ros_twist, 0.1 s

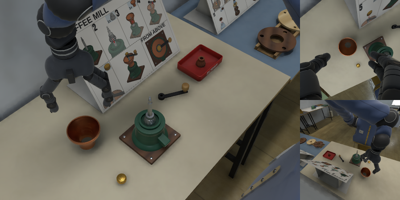R 623 174 206, -1 -1 -100, -53 -85 1, 116, tips 0 -70 177, 15 69 178, -15 69 178. Camera 103 434 873, 45 -45 -77, -71 -70 0

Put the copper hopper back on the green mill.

twist: {linear: {x: 0.013, y: 0.006, z: -0.160}, angular: {x: -0.02, y: 0.00, z: 0.12}}
gripper: {position: 0.116}
thumb: {thumb_x: 0.000, thumb_y: 0.000, thumb_z: 0.000}
index: {index_x: 0.000, index_y: 0.000, index_z: 0.000}
middle: {middle_x: 0.000, middle_y: 0.000, middle_z: 0.000}
